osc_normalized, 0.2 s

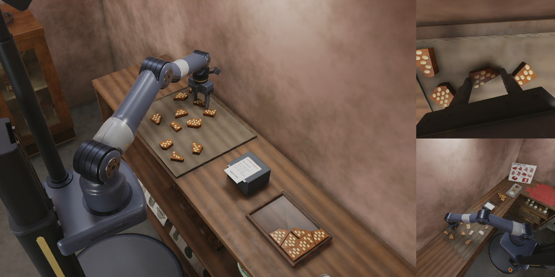R 613 366 30, -1 -1 -100, 34 -94 1, 61. Base. Camera -34 -854 1130, 35 63 -69, 87 -49 0

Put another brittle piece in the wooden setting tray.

[-0.001, 0.002, 0.043, 0.000, 0.000, 0.000, -0.03, 0.000, 0.000, 0.000]
